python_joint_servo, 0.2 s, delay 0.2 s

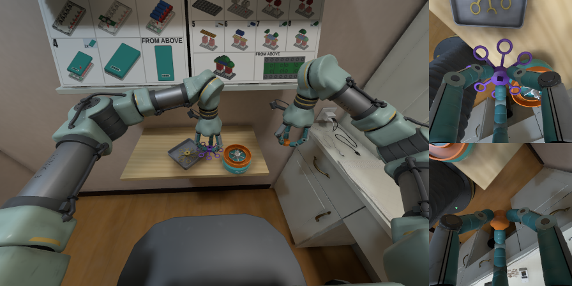R joints 80 48 -59 101 152 -153 -168, 488 -297 160, -1 0 -100, 22 -98 0, 23, tips 0 -20 145, 16 9 145, -18 9 145. L joints 92 11 -84 87 -129 119 23, 504 -6 124, 0 0 -100, 97 -23 0, 23, tips 0 19 145, 17 -10 146, -17 -9 145. Torso joints 293. Base. Head -3 44. Camera 109 -6 531, 71 -3 -70, -5 -100 0
right.servo_j([1.395, 0.844, -1.031, 1.771, 2.651, -2.665, -2.925])
right.gripper.move(0.023)
right.move_thumb(0.000, -0.020, 0.145)
right.move_index(0.016, 0.009, 0.145)
right.move_middle(-0.018, 0.009, 0.145)
left.servo_j([1.598, 0.191, -1.460, 1.522, -2.259, 2.078, 0.402])
left.gripper.move(0.023)
left.move_thumb(0.000, 0.019, 0.145)
left.move_index(0.017, -0.010, 0.146)
left.move_middle(-0.017, -0.009, 0.145)
torso.move(0.293)
base.move(0.000, 0.000, 0.000)
head.move(-0.049, 0.769)

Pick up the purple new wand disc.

right.gripper.move(0.008)
right.move_thumb(-0.001, -0.007, 0.139)
right.move_index(0.000, -0.001, 0.135)
right.move_middle(0.000, 0.000, 0.136)
left.servo_j([1.615, 0.024, -1.482, 1.349, -2.245, 2.048, 0.336])
left.gripper.move(0.008)
left.move_thumb(0.000, 0.011, 0.142)
left.move_index(0.005, -0.003, 0.140)
left.move_middle(-0.006, -0.004, 0.140)
